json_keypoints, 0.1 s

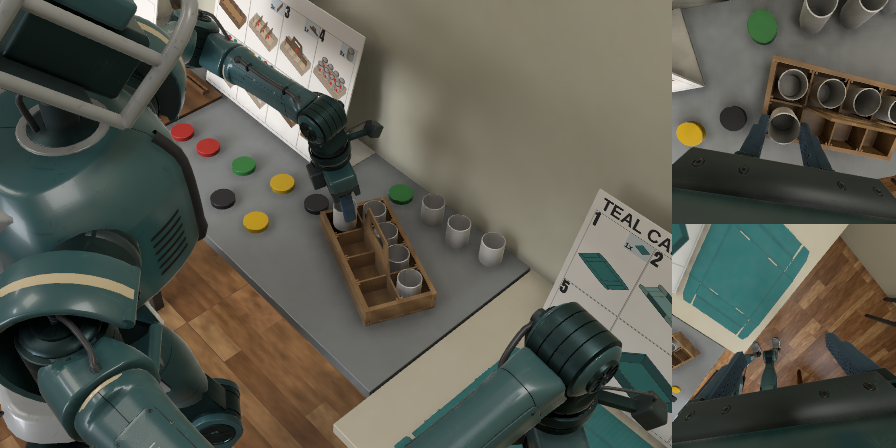R 500 -344 343, 0 0 -100, 0 -100 0, 110. L 371 300 79, 19 5 -98, 24 -97 0, 41. Base. Camera 269 -727 1124, 6 68 -73, 100 -8 1
{"right": {"points": [500.2, -344.2, 463.1, 500.2, -279.2, 343.1, 500.1, -409.2, 343.0]}, "left": {"points": [348.9, 294.4, 197.1, 378.8, 270.4, 79.4, 364.0, 329.8, 79.5]}, "base": [0.0, 0.0, 0.000]}

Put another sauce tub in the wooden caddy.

{"left": {"points": [348.3, 294.0, 192.2, 377.8, 271.6, 74.5, 364.0, 327.8, 74.5]}}
